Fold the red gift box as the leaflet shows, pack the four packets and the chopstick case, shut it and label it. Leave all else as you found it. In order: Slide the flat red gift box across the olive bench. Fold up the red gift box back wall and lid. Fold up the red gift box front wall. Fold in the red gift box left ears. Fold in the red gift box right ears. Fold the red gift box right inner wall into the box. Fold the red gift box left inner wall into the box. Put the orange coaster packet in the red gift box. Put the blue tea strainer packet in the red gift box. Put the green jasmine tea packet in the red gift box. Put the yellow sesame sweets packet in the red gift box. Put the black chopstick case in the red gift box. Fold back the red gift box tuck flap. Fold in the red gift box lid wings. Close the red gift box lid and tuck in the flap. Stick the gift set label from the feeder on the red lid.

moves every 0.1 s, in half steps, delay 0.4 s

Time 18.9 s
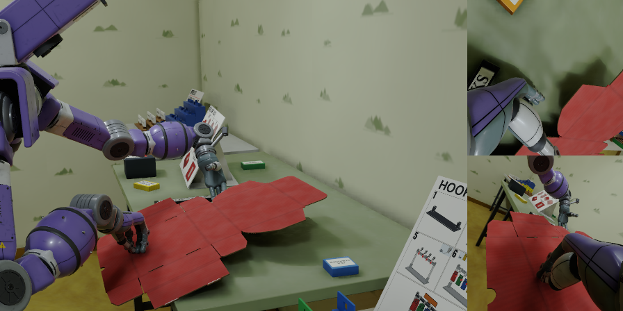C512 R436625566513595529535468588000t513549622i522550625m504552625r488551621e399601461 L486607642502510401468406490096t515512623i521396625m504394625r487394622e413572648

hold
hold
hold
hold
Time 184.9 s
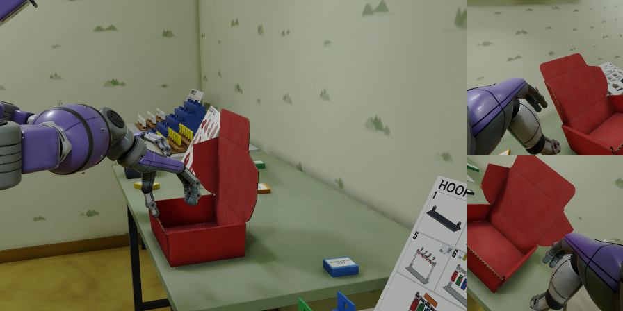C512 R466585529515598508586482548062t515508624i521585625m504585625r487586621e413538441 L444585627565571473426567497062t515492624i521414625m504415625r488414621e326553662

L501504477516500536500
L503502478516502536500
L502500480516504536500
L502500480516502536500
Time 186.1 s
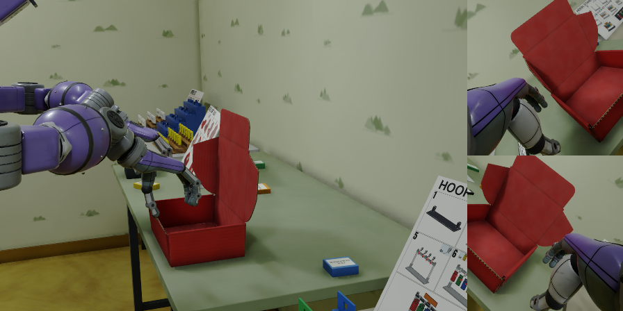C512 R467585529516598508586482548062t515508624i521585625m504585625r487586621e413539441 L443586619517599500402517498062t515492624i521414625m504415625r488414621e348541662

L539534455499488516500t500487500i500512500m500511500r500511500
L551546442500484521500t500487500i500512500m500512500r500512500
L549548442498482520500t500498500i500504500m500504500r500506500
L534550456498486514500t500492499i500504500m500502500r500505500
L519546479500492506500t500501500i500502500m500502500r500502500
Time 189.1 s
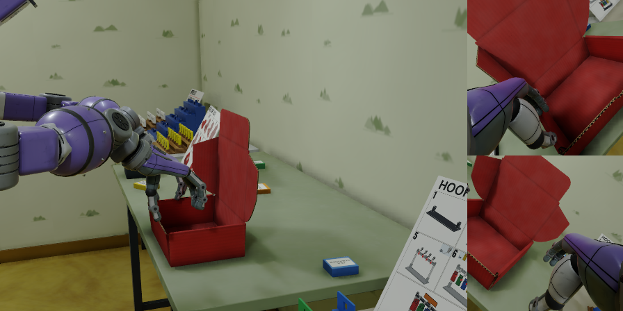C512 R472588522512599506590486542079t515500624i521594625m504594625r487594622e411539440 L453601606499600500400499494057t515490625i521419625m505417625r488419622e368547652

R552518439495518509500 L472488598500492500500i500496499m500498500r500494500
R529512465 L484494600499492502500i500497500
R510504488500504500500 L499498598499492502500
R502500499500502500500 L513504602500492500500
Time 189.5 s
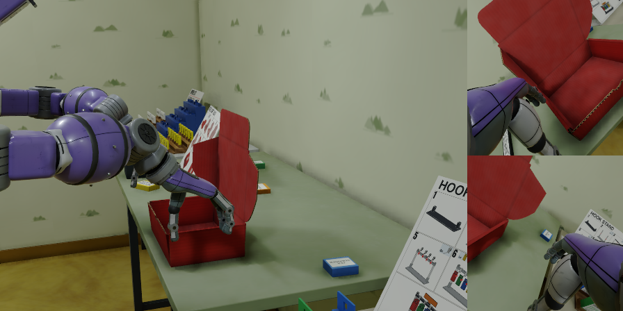C512 R485594503504600502596496527084t515497624i521596625m504597625r487597621e411538439 L444594615501600500400501492096t515511623i521400625m504397625r488400622e356543659

L524508601500494500500
L531506597500494500500e509494499
L537504593500494500500
L535502578501494498500
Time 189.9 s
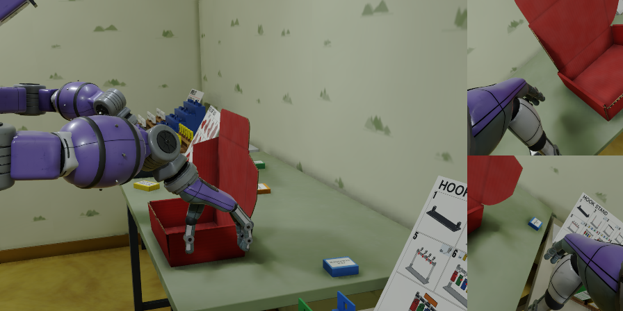C512 R490596496500600501598500521084t515497624i521596625m504597625r487597621e412538440 L442593636500600500401500486096t515510624i521396625m504396625r488396622e347542662

L531504564502494499500
L519502535
L507500511
hold
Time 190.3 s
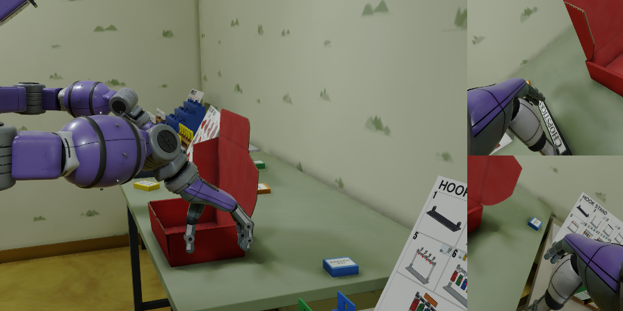C512 R490595497500600500598500521084t515497624i521596625m504597625r487597621e412539440 L448594655500600499402499482096t515510624i521396625m504396625r488396622e350541661

hold
hold
B507501500
B518502500
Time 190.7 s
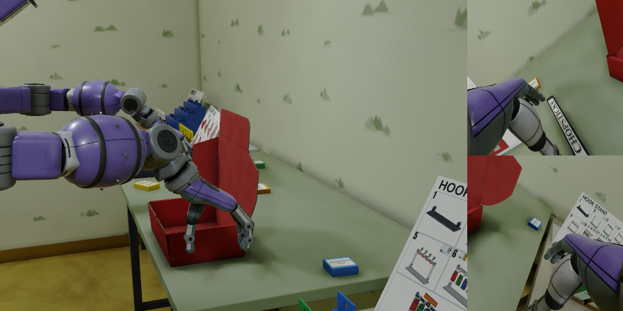C512 R490595497500600500598500521084t515497624i521596625m504597625r487597621e412539440 L452594663500600500402500480096t515510624i521396625m504396625r488396622e353542660

B532503500
B543503500
B552504501
B559505501
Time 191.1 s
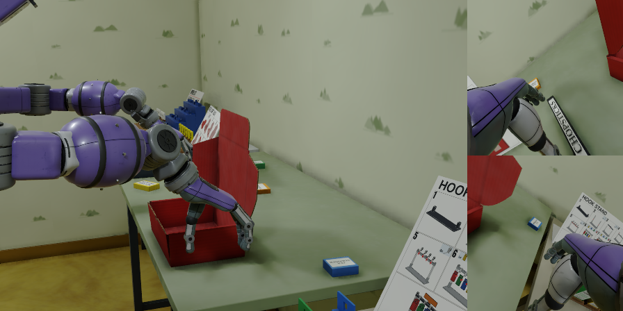C512 R491595497501600501598499521084t515497624i521596625m504597625r487597621e415539441 L453593664501600500402501480096t515510624i521396625m504396625r488396622e356542661

B563506500
B565506500
B563505500
B556504501
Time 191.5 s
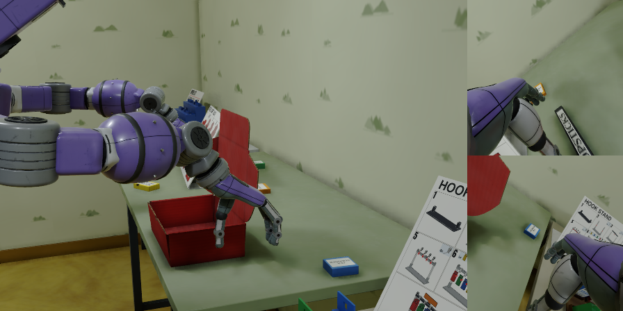C512 R510595505500600500598500521084t515497624i521596625m504597625r487597621e435539449 L471594671500600500402500479096t515510624i521396625m504396625r488396622e376542669

R495498496 B549504501
B539504500
B527503500
B514501500
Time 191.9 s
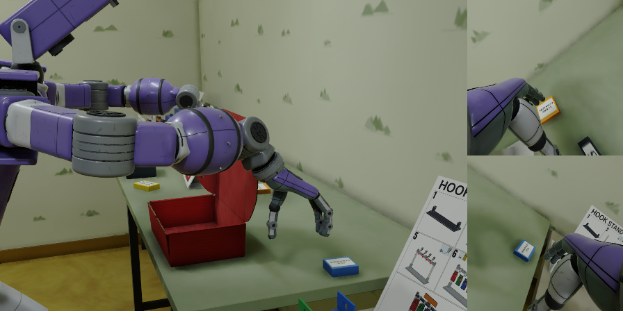C512 R536596515500600500598500521084t515497624i521596625m504597625r487597621e460539459 L497595682500600500402500479096t515510624i521396625m504396625r488396622e401542679

hold
hold
hold
hold
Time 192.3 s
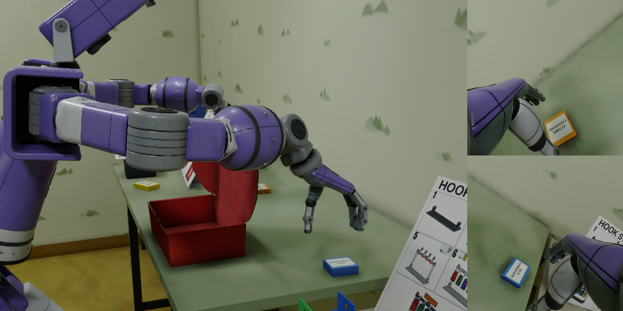C512 R550596521500600500598500521084t515497624i521596625m504597625r487597621e472539464 L511595688500600500402500479096t515510624i521396625m504396625r488396622e413542684

hold
hold
hold
R509518517 L508520509
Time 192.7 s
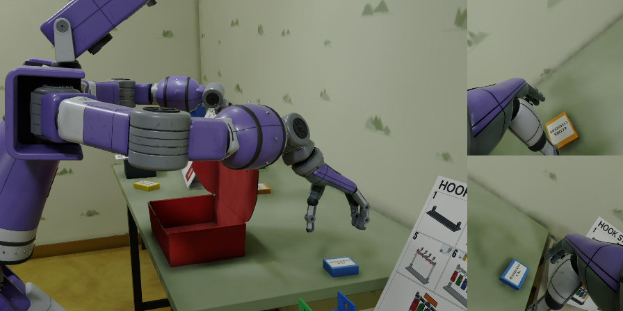C512 R550595521500600500598500521084t515497624i521596625m504597625r487597621e471539464 L511594687500600500402500479096t515510624i521396625m504396625r488396622e412542684

R520540537 L518544516
R524554551 L523562520
R525556549 L522566517500502500500
R516558536 L513564512
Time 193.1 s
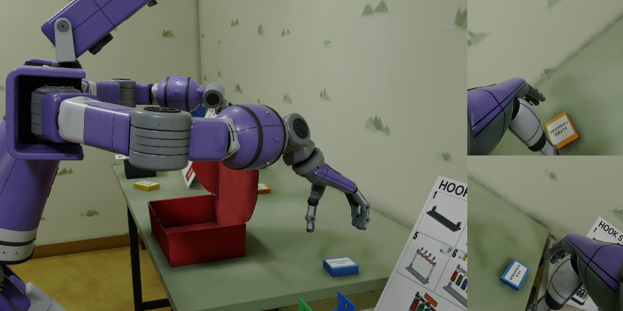C512 R550596521500600500598500521084t515497624i521596625m504597625r487597621e472539465 L511594687500600500402500479096t515510624i521396625m504396625r488396622e413543684

R507558517 L506560506
R503554505 L501554503
R502548501 L500544500
R500544500e503512509 L500542500
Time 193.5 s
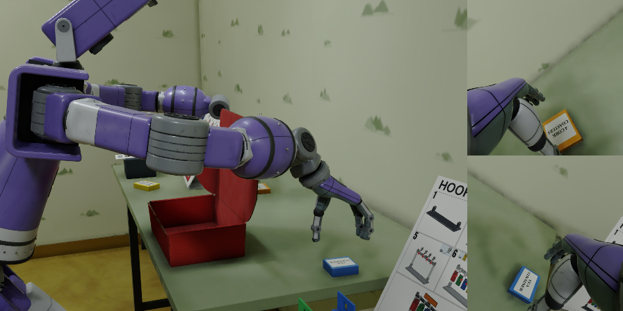C512 R555607531500600500598500521084t515497624i521596625m504597625r487597621e479545474 L516607691500600500402500480096t515510624i521396625m504396625r488396622e419549680

R499536502 L500538500
R500520500 L498524499
hold
L500500500
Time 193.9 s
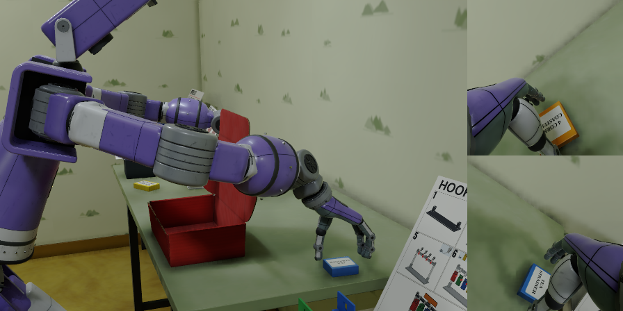C512 R556619532500600500598500521084t515497624i521596625m504597625r487597621e480549477 L516618692500600500402500480096t515510624i521396625m504396625r488396622e420553678

hold
hold
hold
hold
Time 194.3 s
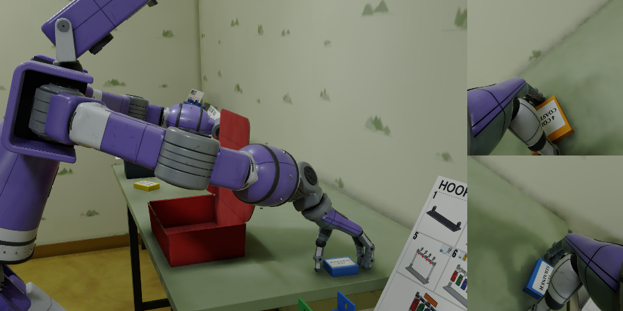C512 R556622532500600500598500521084t515497624i521596625m504597625r487597621e480550477 L516622692500600500402500480096t515510624i521396625m504396625r488396622e421555678

R500498500
hold
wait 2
Rt500507500i500494500m500494500r500494500 Lt500492501i500507500m500506500r500505500
Rt500512500i500488500m500488500r500489500 Lt500486501i500513500m500512500r500510500
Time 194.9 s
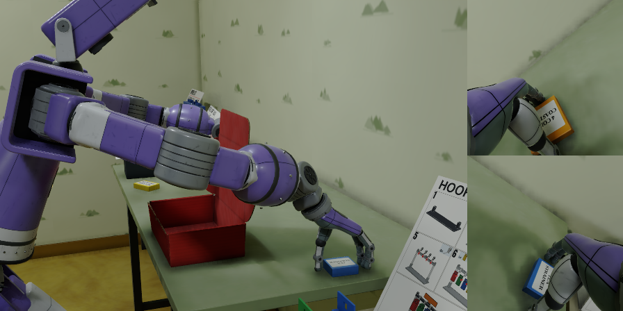C512 R556622532500600500598500521084t515497624i521596625m504597625r487597621e480550477 L516622692500600500402500480096t515510624i521396625m504396625r488396622e421555678

Rt500513500i500488500m500487500r500488500 Lt500487500i500512500m500512500r500511500
Rt500502500i500499500m500499500r500494500 Lt500496500i499500500m500501500
Rt501511500i500495500m500498500r500494500 Lt500490500i500506500m500504500r500507500
Rt502524497i500487499m500494499 Lt501476499i500516500m500509500
Rt503537492i499478497m500488498 Lt502463495i500524499m500514499r500507500
Rt502534492i499479497m500490499r500494500 Lr500505500
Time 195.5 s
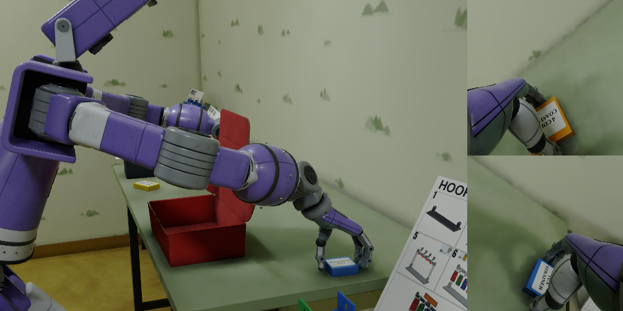C512 R556622532500600500598500521061t515509624i521584625m504585625r487586621e480550477 L516622692500600500402500480074t515497624i521409625m504407625r488406622e421555678

Rt501531493i499478497m501489499 Lt501469496i499519499m500509499
Rt500525495i500482498m501491499 Lt501474497i500516499m500507499
Rt500519497i500486499m501493500r501497500 Lt500479499i500513500m500506500r500503500
Rt499514498i500490499m500496500 Lt499483499i500511500m500504500
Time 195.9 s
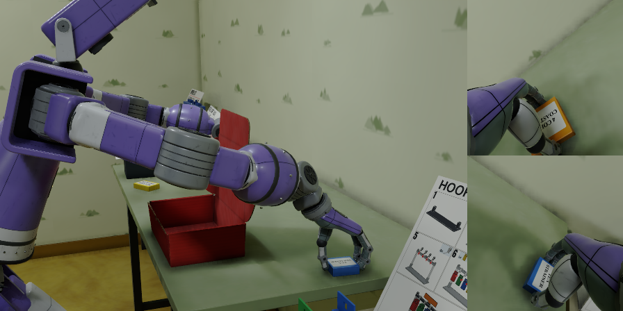C512 R556622532500600500598500521054t516514624i521583625m504584625r487583622e480550477 L516622692500600500402500480069t515494625i521411625m504410625r488410622e421555678

Rt499510499i500492500m500497500r500498500 Lt499486499i500509500m500503500r500502500
R499484496t498506500i500495500m500498500r500499500 L500488500t499488500i500508500
R499452491t499506500i500496500m500499500 L502466501t500487500e496478507
R496424480t499509499i500495500 L497444497
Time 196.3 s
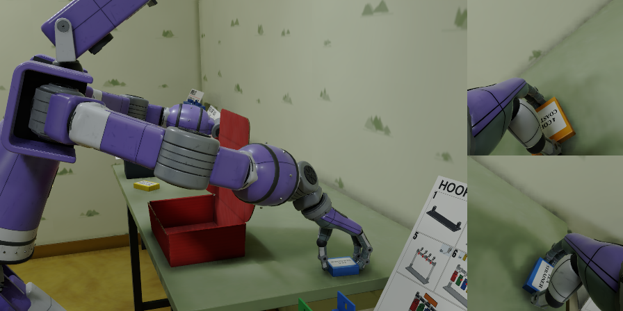C512 R556622532500600500598500521054t516513625i521582625m504582625r488582622e480550477 L516622692500600500402500480069t516495625i521411625m504410625r487410622e421555678

R490410464t500515498i500493499m500497499 L488430486t500484500
R489408455t501521497i500489499m500495499r500497499 L476424476t500483499i500509500
R489422461 L469428465
R494446473t501519497 L469436463t500483499
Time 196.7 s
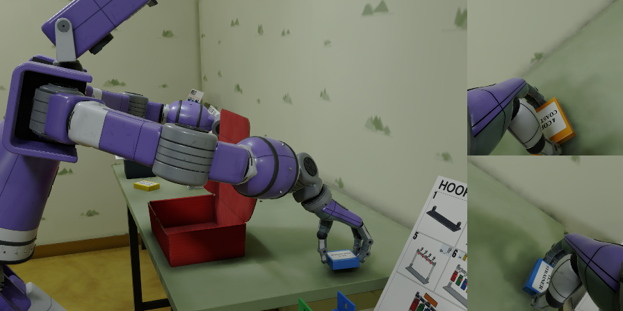C512 R555613530500600500598500521056t515511625i521582626m504583625r487582622e479546474 L516616692500600500402500480070t515496625i521411625m504410625r487410622e420551679

R497474489t501517498i500490499 L475444467t500484500
Rt501515498i500491499 L482460478t500486500i500509500
Rt500514498m500496499r500498500 Lt500487500i500508500
Rt500513499i500492500m500497500
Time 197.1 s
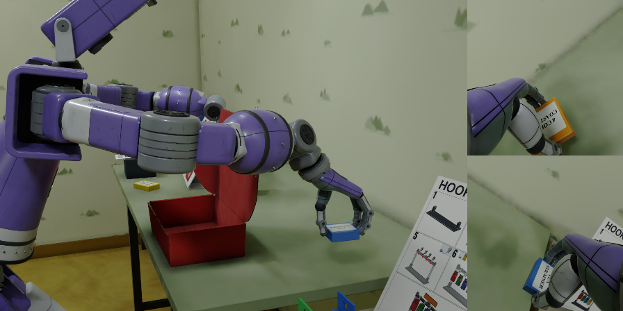C512 R553596522501600500598499521054t515513624i521582625m504583625r487582621e474540466 L510600685501600501402501480070t515495624i521411625m504410625r487410622e411545684

hold
Rt500513499
Rt500514498 B496499500
B486498500
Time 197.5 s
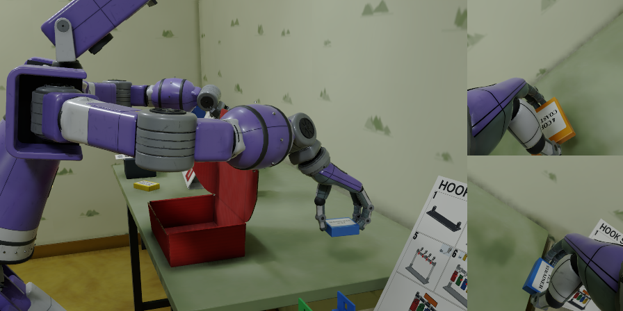C512 R553596522500600500598500521055t515512624i521582625m504582625r487582621e473540466 L508595682500600500402500480070t515495624i521411625m504410625r487410622e409543685

Rt500515498i499491499m500496499 B473496500
B459494500
R493496496 B449492501
Rt500514498 B442491501
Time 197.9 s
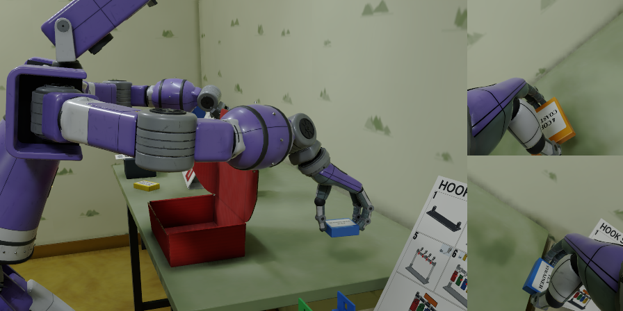C512 R552596521500600500598500521055t515512624i521582626m504583625r487582621e471540465 L507596682500600500402500480070t515495624i521411625m504410625r487410622e407543684

L497496497 B441491501
B442491500
Rt500513499i500492500 B448491500
R502500501i500493499m501497500 B456493500
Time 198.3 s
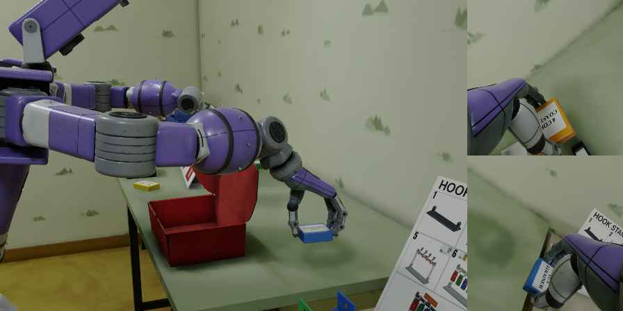C512 R532596512500600500598500521055t515512624i521582626m504582625r487582621e453540456 L487595672500600500402500480070t515495624i521411625m504410625r487410622e388543675

B466495501
Rt500514499i500492499 B481497501
hold
hold
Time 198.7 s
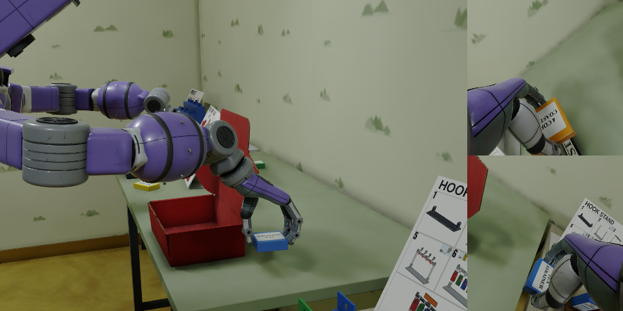C512 R511596502500600501598500521055t515512624i521582626m504582625r487582621e432540446 L465595662500600500402500480070t515495624i521411625m504410625r487410622e367543665

hold
hold
hold
hold
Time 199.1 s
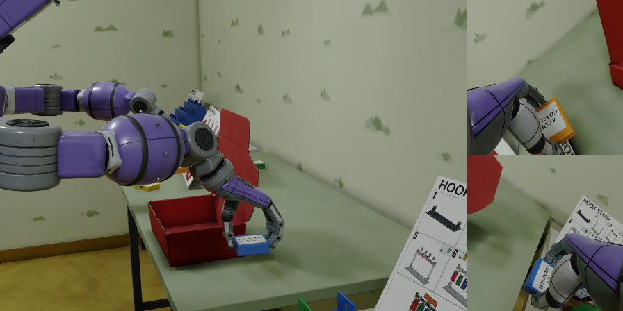C512 R507596500500600500598500522055t515512624i521582625m504582625r487582621e428540444 L461595660500600500402500480070t515495624i521411625m504410625r487410622e363543663

hold
hold
hold
R473498513500496500500 L478498476500496500500
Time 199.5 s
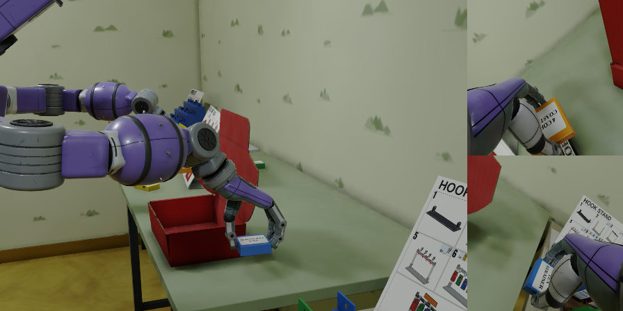C512 R507596500500600500598500522055t515512624i521582625m504582625r487582621e428540444 L461595660500600500402500480070t515495624i521411625m504410625r487410622e363543663

R446498525500494500500 L457498451500494500500
R431498533500492500500 L435498432500492500500
R430498535500490500500 L428498423500490500500
R432500535499490502500 L438498409500490500500
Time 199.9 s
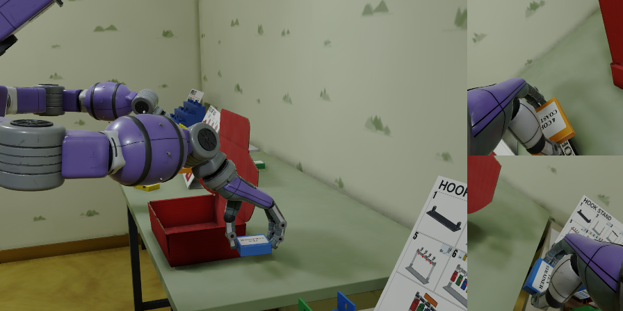C512 R506596501500600500597500522055t515512624i521582625m504582625r487582621e427540443 L460595658500600500402500479070t515495624i521411625m504410625r487410622e361543663

R440502530499494502500 L458500401497492501500
R462502520499496502500 L480500391e536506492
L500500387499498502500e563510486
R498500499 L519498386e587514475
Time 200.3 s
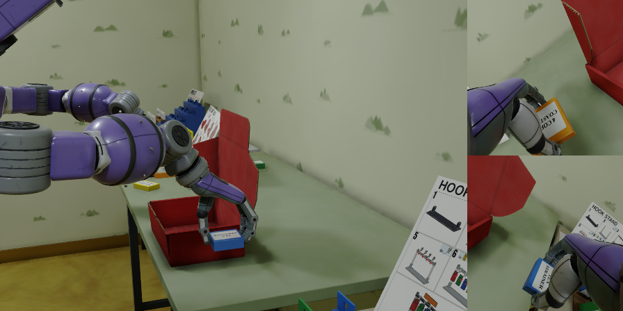C512 R491595508500600500596499529055t515512624i521582625m504582625r487582621e424540440 L446595642501600501404501472070t515495624i521411625m504410625r487410622e352543665

Rt501514498m499496499 L529498387e597518465
L533502393e597518457
L537506396e599518445
L544506400t499487500i499508500m501503500r501502500e594516439
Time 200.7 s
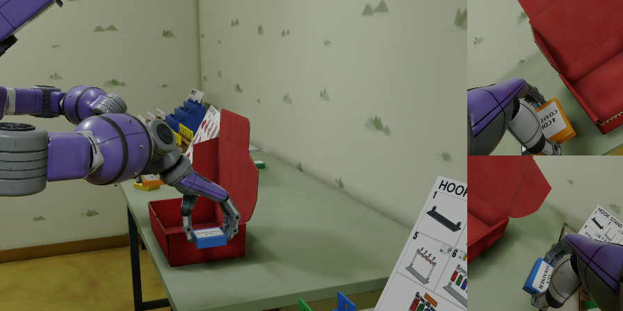C512 R486595511500600500595500530055t515512624i521582625m504582625r487582621e423540439 L445595618500600500405500470070t515495624i521411625m504410625r487410622e364545662

L554502402e593512431
Rt501513499i500493500m500497500 L562500408e584508426
L569498413t500485500e578504419
L573498414e573500414
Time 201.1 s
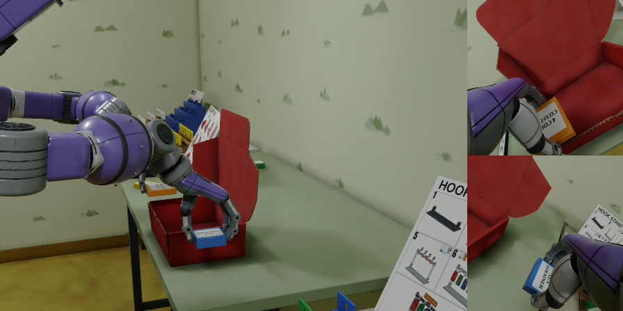C512 R486595511500600500595500530055t515512624i521582625m503582625r487582621e423540439 L453596596500600500405500470070t515496624i521411625m504410625r488410622e386549650

L571502420e562502415
L558524434e544512428
Rt500514499i500491499r501498500 L542548454e526522445
L522576477e506536468
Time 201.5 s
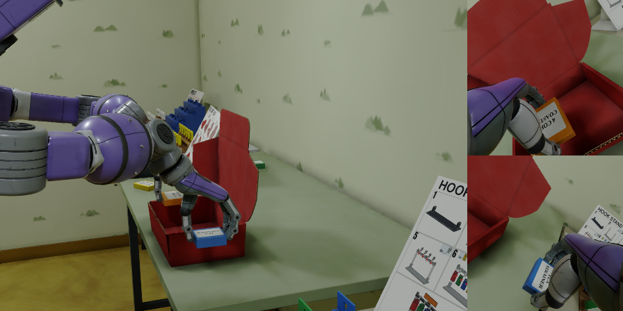C512 R486595511500600500595500530055t516512624i521583626m503583625r487582621e423540439 L467595577499600500405499470070t515495624i521411625m504410625r488410622e403550633

L508588496t501484499i499509500e494544486
L501582504e489542495
L501570503e492536493
Rt499513498 L502548501t500486500e494522494
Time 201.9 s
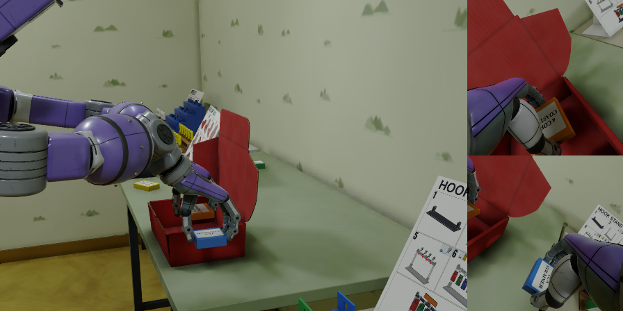C512 R486595511500600500595500530055t516512624i521582625m503582625r488582622e423540439 L477605566499600500405499470070t515495624i521411625m504410625r488410622e409554620

R500500500 L499532502t500488500i500508500
L497516501t500490500i500507500r500501500
Li500506500m500502499
Rt500513499i500493500m501497499 Lt500490500
